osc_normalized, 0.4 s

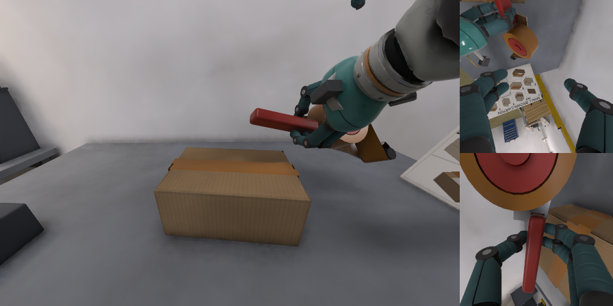R 502 -138 984, 80 12 -59, -59 -7 -80, 17, tips 0 -19 145, 12 17 147, -12 13 145. L 511 -172 1189, 33 -47 -82, 93 -2 38, 87, tips 0 52 145, 12 -51 147, -12 -51 146. Base. Head 0 26. Camera 200 -1 1073, 90 0 -44, 0 -100 0

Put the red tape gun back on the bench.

[0.000, 0.000, 0.000, 0.000, 0.000, 0.000, 0.98, 0.000, 0.000, 0.000, 0.000, 0.000, 0.000, 0.000, 0.000, 0.000, 0.000, 0.000, 0.000, 0.000, 0.000, 0.000, -0.37, 0.000, 0.000, 0.000, 0.000, 0.000, 0.000, 0.000, 0.000, 0.000, 0.019, -0.244, 0.021, 0.000, 0.000]
